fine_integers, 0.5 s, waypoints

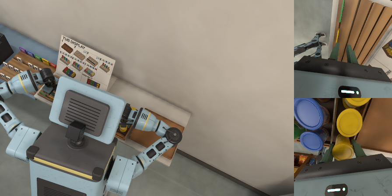R 385 -151 940, 2 -3 -100, 28 -96 4, 54. L 452 364 939, 1 0 -100, 99 -16 1, 24. Base. Camera -170 -263 2335, 50 2 -86, 28 -95 14
38481,-15138,94042,30758,4437,224,5400,45196,36378,93893,23916,20338,93,2408,0,0,0

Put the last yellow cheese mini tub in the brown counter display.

38752,-15160,92330,30766,4446,237,4604,45204,36352,93904,23894,20330,40,2408,-8,-4,2
